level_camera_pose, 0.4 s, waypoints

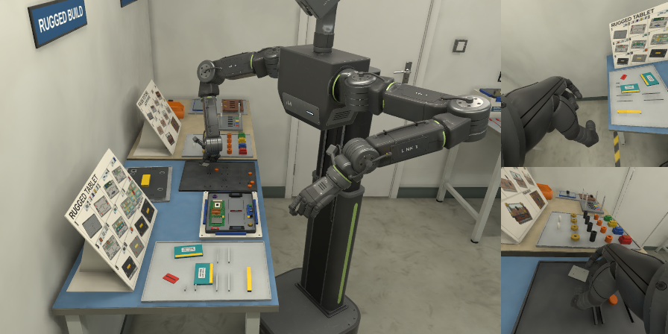R -186 836 1672, -47 86 20, 40 0 92, 24, tips 13 14 91, 14 64 92, 6 37 62, -8 34 55, -18 33 50. L 153 566 862, -17 95 26, 84 0 54, 30, tips 13 -10 91, 13 -69 92, 5 -37 62, -8 -33 56, -18 -32 49. Base. Camera 875, 1 46 89, 100 -3 0
R454709668453586520540500592024t500500500i500500500m500500500r500500500l500500500 L538642465483595526584500554030t500500500i500500500m500500500r500500500l500500500 B500500500

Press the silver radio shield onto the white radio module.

R454713673453586520540500592024t500499500m500500499 Li500500499l500500499
